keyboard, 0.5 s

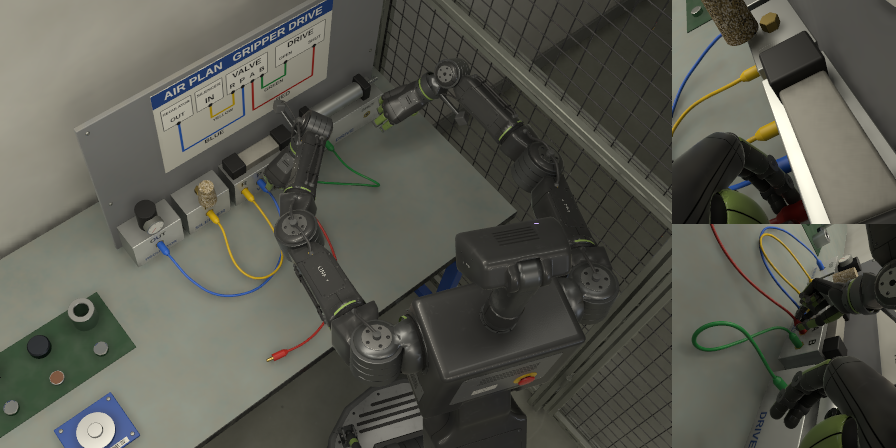R 244 1709 1228, -19 92 34, -84 3 -54, 30, tips 15 24 125, 24 69 125, 6 70 125, -10 40 66, -22 39 59. L -21 1797 1109, 3 96 28, 70 -22 68, 8, tips 13 -36 124, 22 -59 125, 6 -59 125, -10 -43 56, -22 -41 51. Base. Camera 1856, 6 88 48, 100 -6 0

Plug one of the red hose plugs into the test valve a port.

R> a1 f1 w1 x1 L> d4 f1 s4 x8
